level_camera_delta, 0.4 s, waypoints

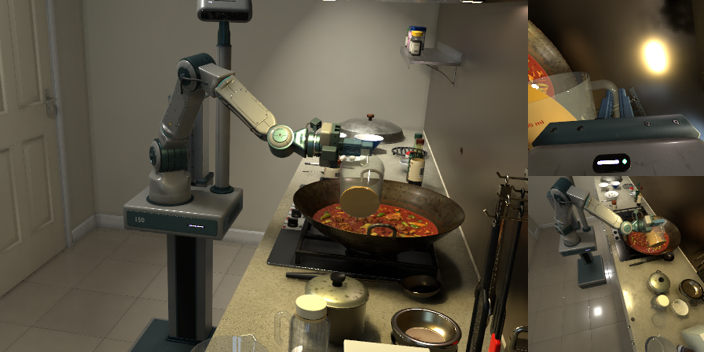R 277 338 1327, 98 0 -19, -7 -93 -36, 10. Camera 691, 1 30 95, 100 -3 0

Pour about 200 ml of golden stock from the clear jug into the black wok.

R497501483514500497490
